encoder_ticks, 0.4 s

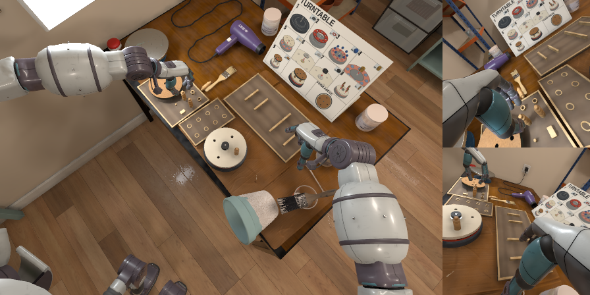R joints 131 51 -99 82 113 -52 -16, 865 -250 867, -12 13 -98, 74 68 0, 85, tips 21 -14 152, 21 130 153, 9 54 93. L joints 144 49 -119 93 83 -41 31, 880 250 848, 0 0 -100, -95 33 0, 30, tips 21 -33 153, 34 -83 154, 10 -84 154. Torso joints 286. Base. Camera 481 -184 1695, 29 18 -94, 51 -86 -1
3537,2634,923,2985,3335,1458,1864,85,21,-14,152,21,130,153,9,54,93,3684,2605,695,3103,2991,1584,2396,30,21,-33,153,34,-83,154,10,-84,154,286,0,0,2048

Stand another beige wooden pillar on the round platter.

3537,2634,923,2985,3335,1458,1864,85,22,-13,152,21,130,153,9,54,93,3673,2604,695,3102,2979,1592,2403,31,22,-32,153,34,-83,154,10,-84,154,286,0,0,2048
